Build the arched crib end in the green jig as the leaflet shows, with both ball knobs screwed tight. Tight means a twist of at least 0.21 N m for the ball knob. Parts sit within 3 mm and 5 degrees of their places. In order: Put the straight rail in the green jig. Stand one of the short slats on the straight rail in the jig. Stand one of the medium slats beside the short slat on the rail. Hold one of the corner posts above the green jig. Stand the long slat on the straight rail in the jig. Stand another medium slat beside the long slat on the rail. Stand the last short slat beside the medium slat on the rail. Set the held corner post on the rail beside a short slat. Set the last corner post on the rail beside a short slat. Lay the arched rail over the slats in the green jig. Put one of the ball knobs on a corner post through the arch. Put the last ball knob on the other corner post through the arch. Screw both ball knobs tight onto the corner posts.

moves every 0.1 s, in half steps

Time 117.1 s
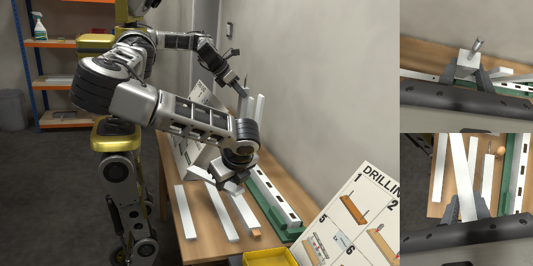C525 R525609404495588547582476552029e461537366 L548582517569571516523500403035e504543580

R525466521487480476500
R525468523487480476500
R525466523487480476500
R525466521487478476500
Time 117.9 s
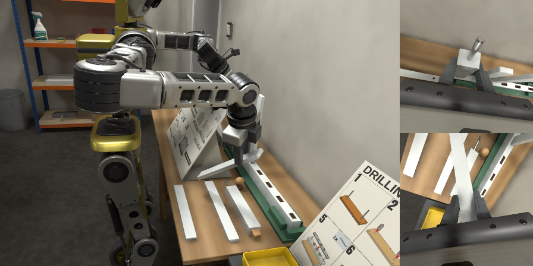C525 R536595413517594528550467580029e462537366 L548582517569571516523500403035e504543580

R527464523487480476500
R527464523485480476500
R529464522485480476500
R529464524486478474500
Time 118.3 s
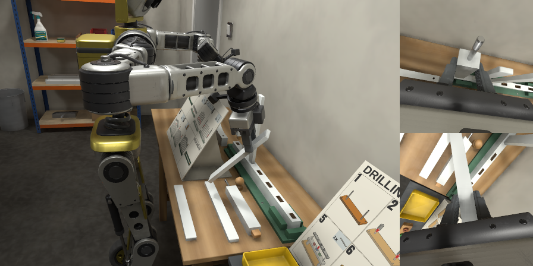C525 R542587418530593521531469590029e465537366 L548582517569571516523500403035e504543580

R528466529486478474500
R527468537485480476500
R526470545485480476500
R527474551485480476500
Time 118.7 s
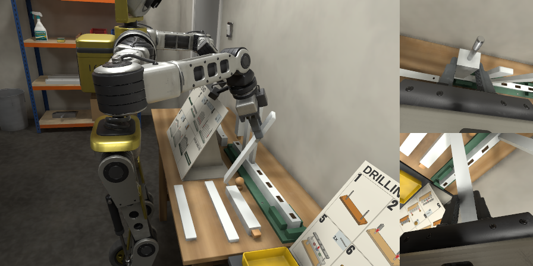C525 R548580426544588517511476596029e471538367 L548582517569571516523500403035e504543580

R529476555487480476500
R529478555487480476500
R529478555485480476500
R530478557485480476500
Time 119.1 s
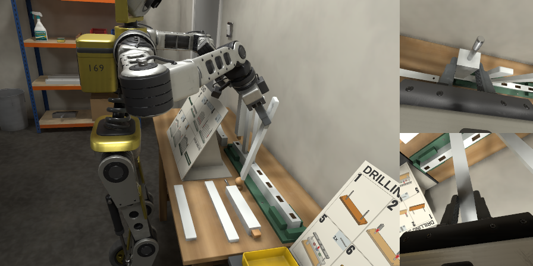C525 R554575437557580515493486599029e483538369 L548582517569571516523500403035e504543580

R528480559487480476500
R524484557489482479500
R517490552490486483500
R512502549492492489500
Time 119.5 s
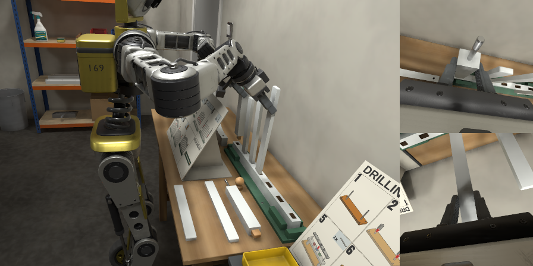C525 R559572449567572516479497598029e495540374 L548582517569571516523500403035e504543580

R508512547497496494500
R506518544500498498500
R503520540500498498500
R502516532
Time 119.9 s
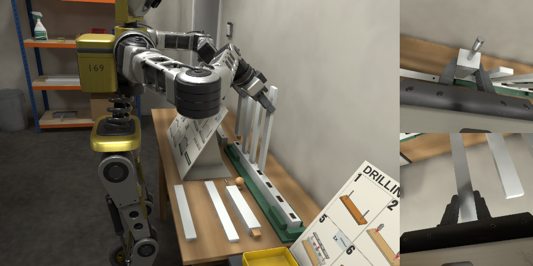C525 R561575459569571517477500597029e505542380 L548582517569571516523500403035e504543580

R501510522
R499506510
hold
hold
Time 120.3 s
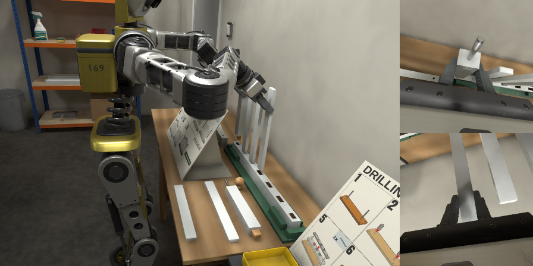C525 R561577462569570517477500597029e507543382 L548582517569571516523500403035e504543580

hold
R500502498
R502504498
R502506498498500502500
R502508498
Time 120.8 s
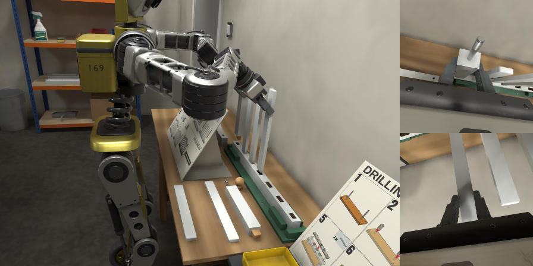C525 R561578461569571517477500597029e507543382 L548582517569571516523500403035e504543580

R502510498
R500510498
R500510498
R500512500
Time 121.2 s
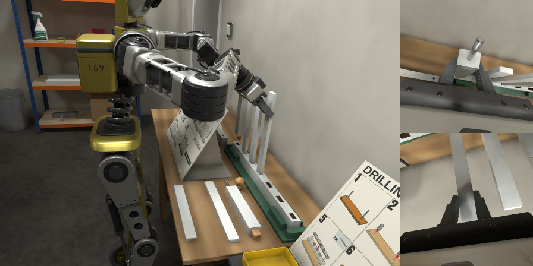C525 R561580461568571516477500597029e507544382 L548582517569571516523500403035e504543580

R500510500
R500508500
hold
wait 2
R500502500
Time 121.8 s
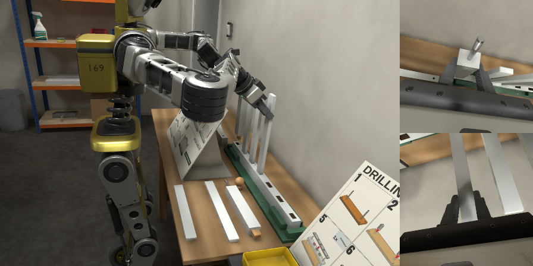C525 R561581461568571516477500597029e507545382 L548582517569571516523500403035e504543580

R500504500
R498508500
R498512500
R498514500
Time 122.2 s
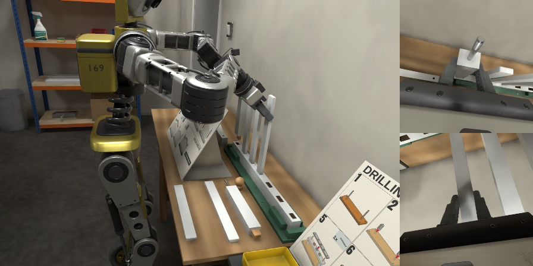C525 R561583461569571516477500597029e507545382 L548582517569571516523500403035e504543580

R500512500
R500508500
R500506500
hold
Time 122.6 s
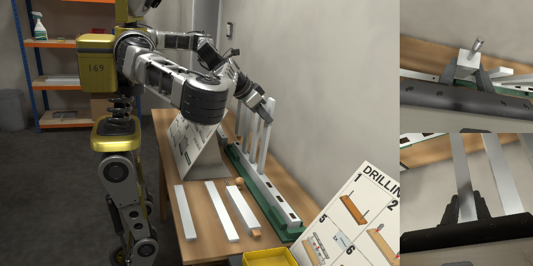C525 R561585461569571516477500597029e507546382 L548582517569571516523500403035e504543580

hold
R500502500500500500519
hold
hold
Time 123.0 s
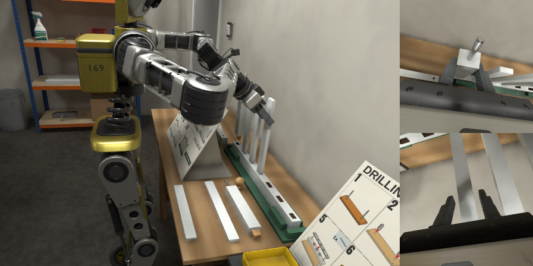C525 R561585461569571516477500597048e507546382 L548582517569571516523500403035e504543580

hold
hold
hold
hold
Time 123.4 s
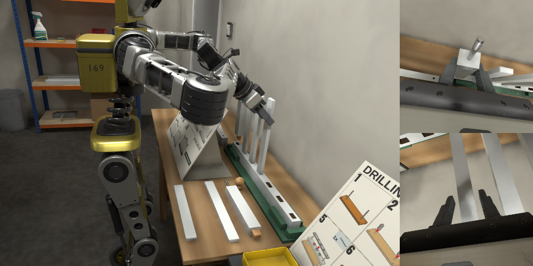C525 R561585461569571516477500597048e507546382 L548582517569571516523500403035e504543580

R492496497
R481494492500502500500
R472494486503504504500
R467496476503506508500
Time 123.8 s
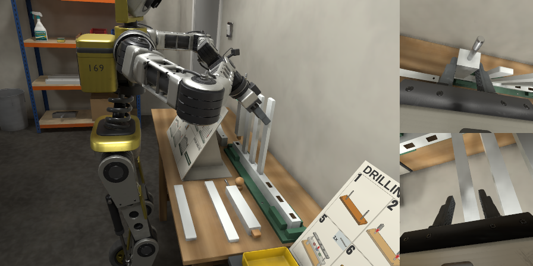C525 R558584460568571516478499598048e505546380 L548582517569571516523500403035e504543580

R473498463508510513500
R482502454510514517500
R487508447513518522500
R491512445515520524500
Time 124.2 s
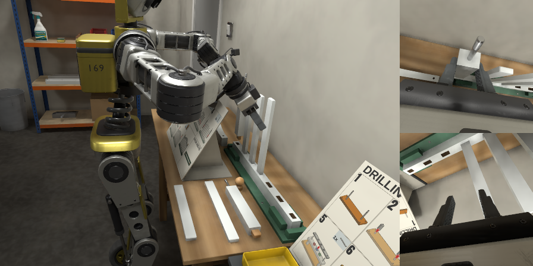C525 R553585449559579515491488599048e495543374 L548582517569571516523500403035e504543580

R489516451515522524500
R485522462516522526500
R482526472516520526500
R481526478515520524500
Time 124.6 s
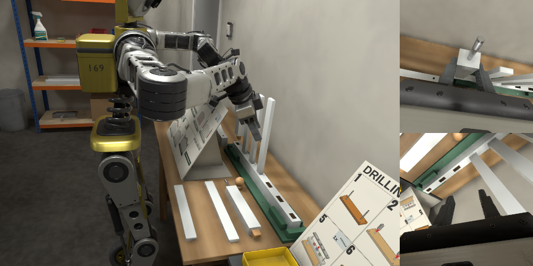C525 R550590441546587517509477597048e487541371 L548582517569571516523500403035e504543580

R478528483515522524500
R478528483516522526500
R480528483516520526500
R479526481515520524500
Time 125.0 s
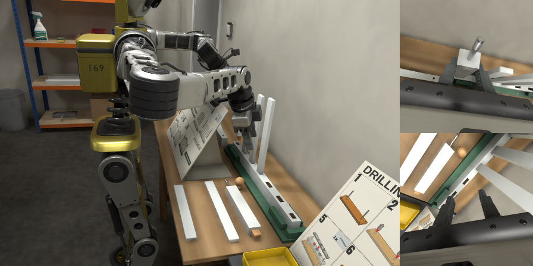C525 R546595438533592520527470592048e484540370 L548582517569571516523500403035e504543580

R480526483515520524500
R480524483516520526500
R480524485516522526500
R480524485515522524503
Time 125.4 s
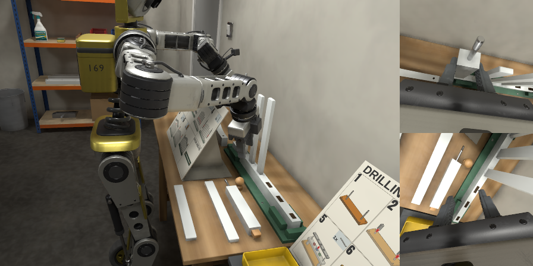C525 R541600434520594527546467582048e480539369 L548582517569571516523500403035e504543580

R480524485515520524500
R480524483516520526500
R480524483516520526500
R482524484515520524503
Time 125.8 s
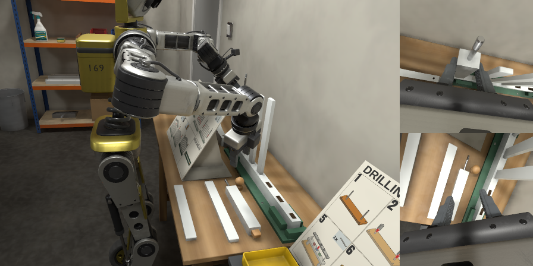C525 R537606430505593537566469568051e478538368 L548582517569571516523500403035e504543580

R482524484515520524496
R482524484516522526495
R480524485516522526500e492506499
R480524485515520524500
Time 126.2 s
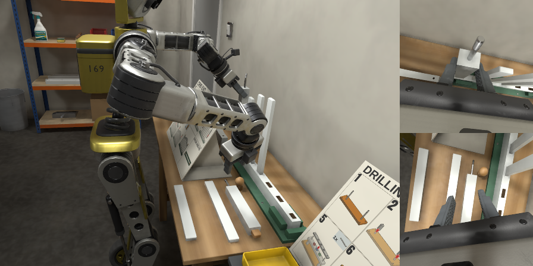C525 R532612427495588548581476553046e476539368 L548582517569571516523500403035e504543580

R480524485513520524500
R482528486513520522500
R485538492513518522500
R487544496513516521500
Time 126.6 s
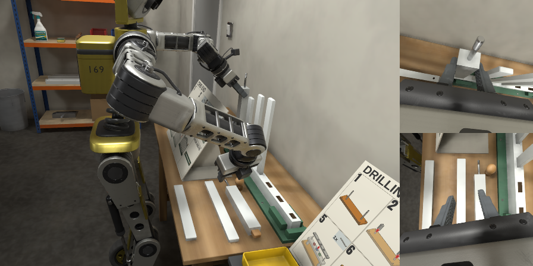C525 R529618425488581558591486539046e477540368 L548582517569571516523500403035e504544580

R490550497513514519500
R490554499510514517500
R488556500510514517500
R488554500510514517500
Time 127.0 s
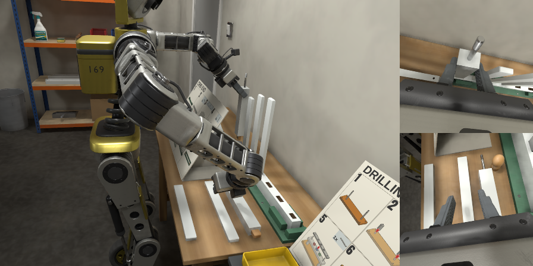C525 R527630425484574566596495528046e482544369 L548582517569571516523500403035e504544580

R490544499508512513500
R494530499505508507500e517508506
R498514500503504504500
hold
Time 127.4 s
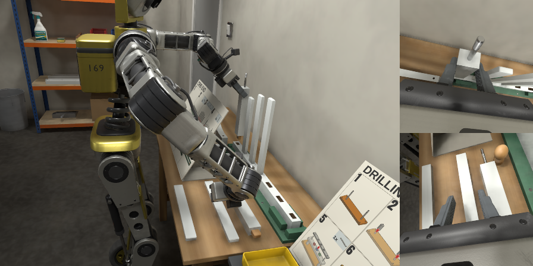C525 R526635425484571569597499523046e485546370 L548582517569571516523500403035e504543580

hold
hold
R499506508
R496514517500500500503
R493526527
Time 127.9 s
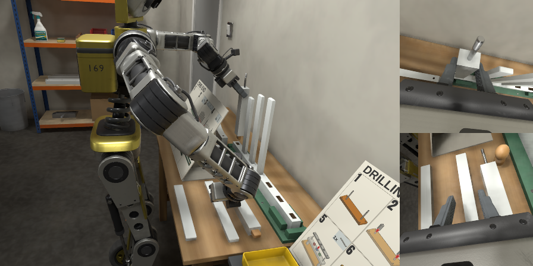C525 R525637426484571569597500523049e486547371 L548582517569571516523500403035e504543580

R492532531498500500495
R495534521
R497532508
R500526500
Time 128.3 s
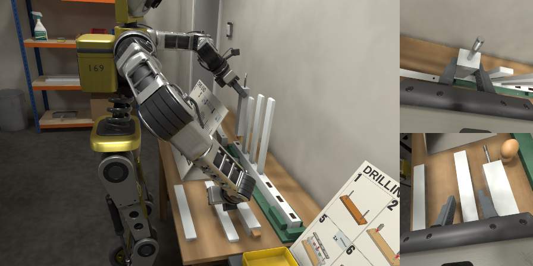C525 R524644431483571568597500523044e490551373 L548582517569571516523500403035e504543580

R500516500
R500508500
hold
hold
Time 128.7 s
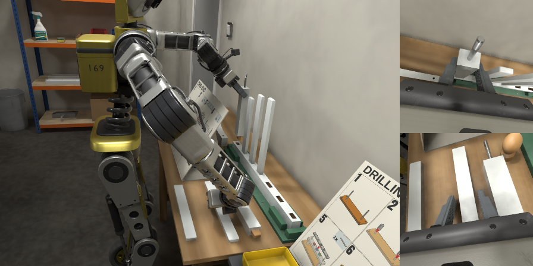C525 R524646431484571568597500523044e491552373 L548582517569571516523500403035e504543580

hold
R500498500500502500460
R500500500500502500460
R500500500500500500467
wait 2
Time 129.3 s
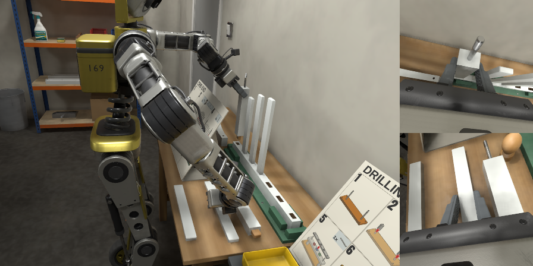C525 R524646431484571568597500523029e490552373 L548582517569571516523500403035e504543580

hold
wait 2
R500492500
R500480500
R500464500500498498500
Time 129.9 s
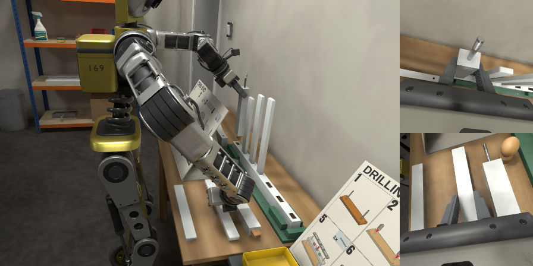C525 R524643431484571568597500523029e490551373 L549582517569571516523500403035e504543580

R500454500497496494500
R502450498495492491500
R505448495492488487500
R509448493489484481500
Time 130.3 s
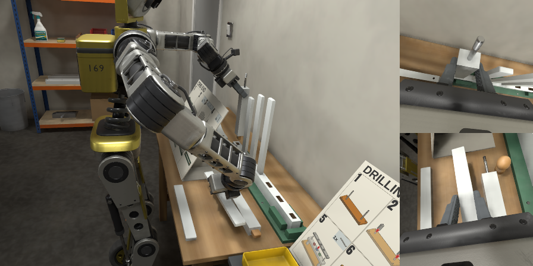C525 R525632430486576564595493530029e484545370 L548582517569571516523500403035e504543580

R511448490485482478500
R511450490485480476500
R513452490485478476500
R513458492485478476500
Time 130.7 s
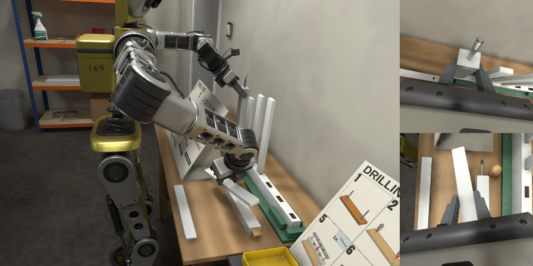C525 R528622428491585553587481545029e478540368 L548582517569571516523500403035e504543580

R514464496485480476500e479494495
R516470500487480476500
R518474500485480476500
R520476499484480474500
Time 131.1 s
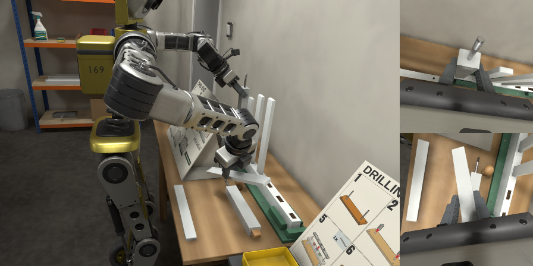C525 R531616428500591542575472560029e475539367 L548582517569571516523500403035e504544580

R518478502484480474500
R518478502485478476500
R520478499485478476500
R522478499485480476500
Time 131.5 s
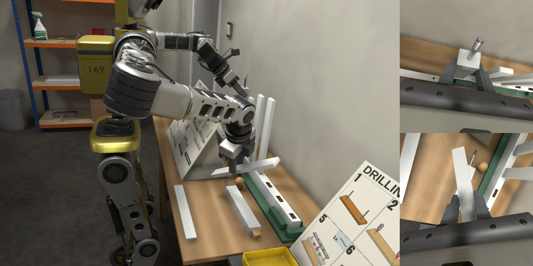C525 R535611428512594532558467574029e475538367 L549582517569571516523500403035e504544580

R522478499485480476500
R520478499485480476500
R520476501484480474500
R520476501484480474500
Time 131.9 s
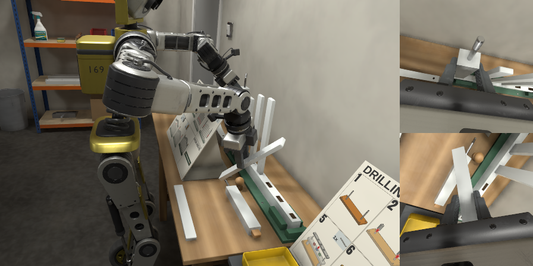C525 R540606428525594524540468586029e474538367 L548582517569571516523500403035e504544580

R521476503485478476500
R521476503485478476500
R521478503485480476500
R523478505486480474500
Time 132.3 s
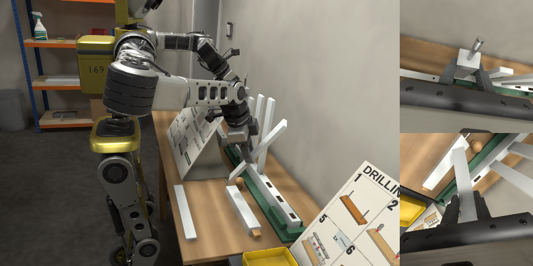C525 R544601428539590518521472594029e474538367 L548582517569571516523500403035e504544580

R525480509484480474500
R526484513485480476500
R527488519485480476500
R529492522485478476500
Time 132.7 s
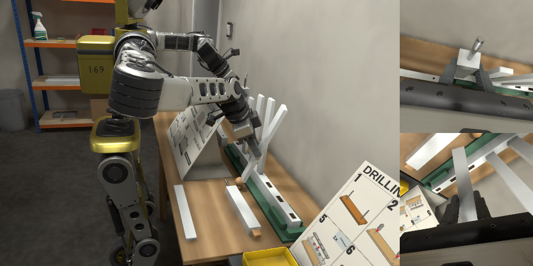C525 R549598431551585515504480598029e476539368 L548582517569571516523500403035e504544580

R532494526484478474500
R531494524484480474500
R529494524487482476500
R530498526487482479500
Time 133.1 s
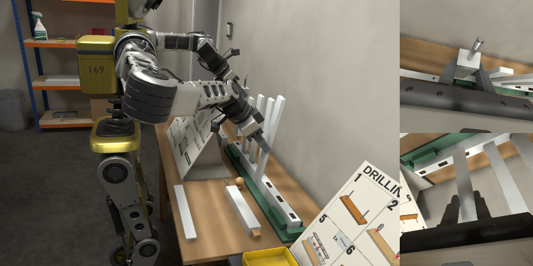C525 R557597437565575515484494599029e482541369 L548582517569571516523500403035e504544580

R530504526490486483500e536510511
R532514526492490489500
R531518524495494493500
R522520517
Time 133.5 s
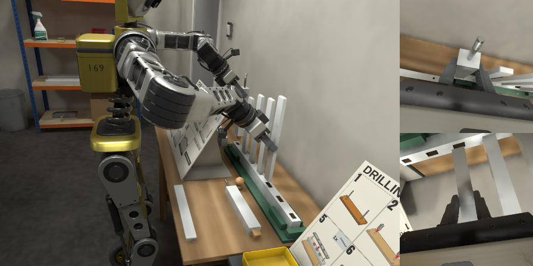C525 R563600442569571516477500597029e490545372 L548582517569571516523500403035e504543580

R515512510500500498500
R507506505
R502502502
hold
hold
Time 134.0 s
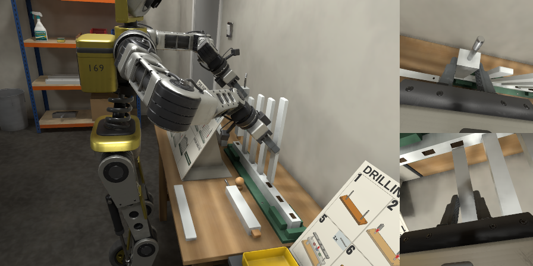C525 R565601443570570516477501597029e492546373 L548582517569571516523500403035e504543580

R500502500
R500504500
R500508498500498500500
R500512498
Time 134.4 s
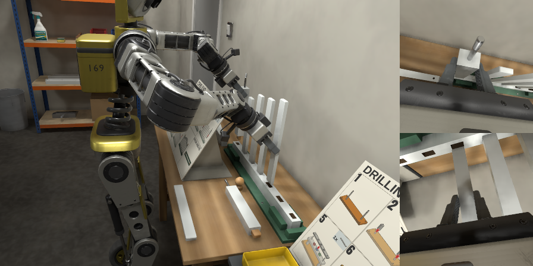C525 R565603443569570516477501597029e492547373 L548582517569571516523500403035e504543580

R498514498502498502500
R498514500
R500512500500500500500e506496501
R500512500
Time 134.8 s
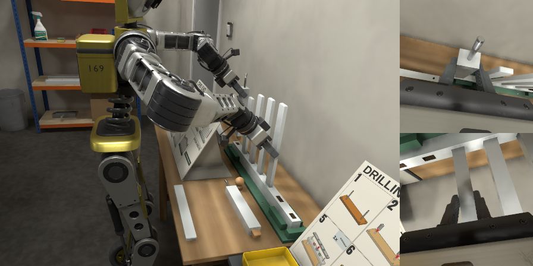C525 R565605443569570517476500597029e492547373 L548582517569571516523500403035e504543580

R500508500
R500506500
R500504500
hold
